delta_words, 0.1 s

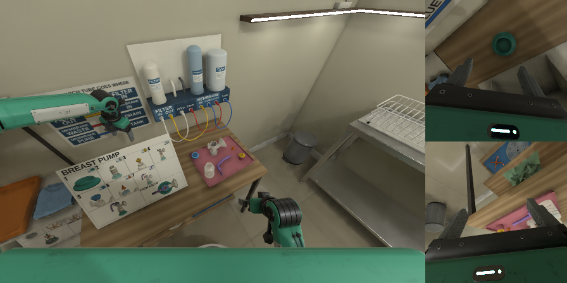R 178 617 225, -12 88 46, -99 -12 -3, 110. L -446 500 503, -14 99 8, 96 16 -25, 84. Base. Camera 1496, 0 73 68, 100 0 0

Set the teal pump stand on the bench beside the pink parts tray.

R right 0 tipaway 0 L down 22 tipnear 6 cw 6 B500500500
